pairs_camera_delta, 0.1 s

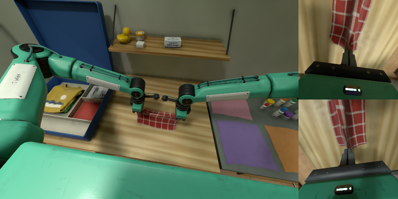R 160 106 636, -1 61 79, 17 -78 61, 2. L -53 75 657, 1 62 79, -16 78 -61, 2. Base. Head 9 52. Camera 647, 0 -62 -79

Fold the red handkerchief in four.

R: position x=-2 y=-8 z=-21 rotation rx=+0.0 ry=-0.1 rz=-0.3 grip=-2 | L: position x=-1 y=-5 z=-22 rotation rx=-0.1 ry=-0.3 rz=-0.4 grip=+2 | head pan=-0.2 tilt=+0.0
